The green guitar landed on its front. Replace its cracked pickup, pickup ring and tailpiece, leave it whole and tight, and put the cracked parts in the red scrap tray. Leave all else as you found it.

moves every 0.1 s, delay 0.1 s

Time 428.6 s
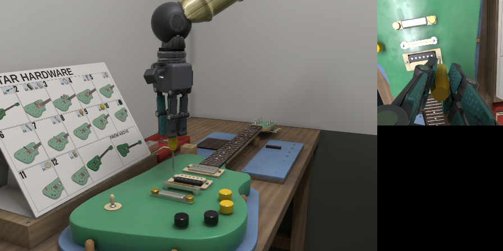C513 R493548452500600500435500576020e596436484

R506488536500482500500
R508493548500473500500e522519532
R509498554500466500500e523526537
R508500558500461500500e522528535
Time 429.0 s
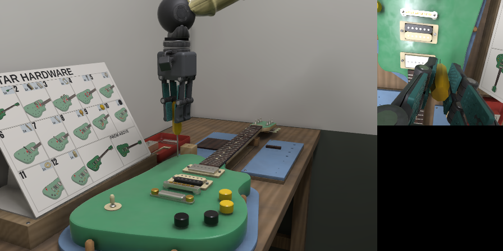C513 R496545471500600499411500546020e605443497

R507500557501458500500e520528531
R509501556501457500500e520528528
R510501554501458500500e520525524
R511501552501463500500e519523521
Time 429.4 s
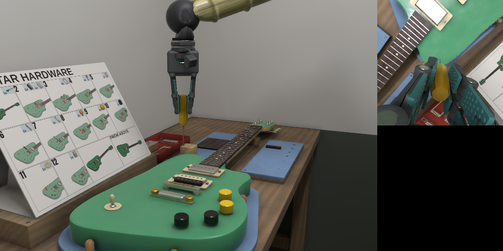C513 R499545496500600499401500484020e614455510

R510502549501469500500e515520517
R507507540501477500500e509516512
R503511529501485500500e503514508
R501512516501492500500
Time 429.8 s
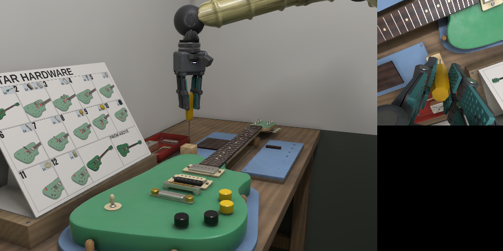C513 R502548515500600500414500450020e619463516

R501509507
R501505501
hold
hold
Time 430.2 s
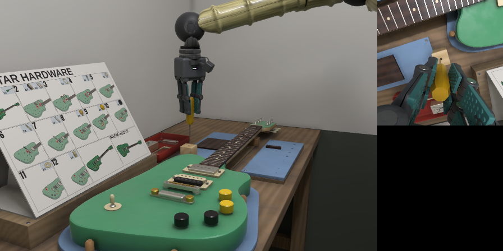C513 R502551517500600500415500448020e619465517

hold
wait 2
R499498498
hold
hold
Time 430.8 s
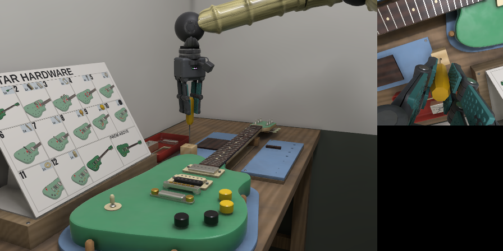C513 R502551516500600500415500448020e619464516

hold
R500503500
R500506500
R499508499
R500507499
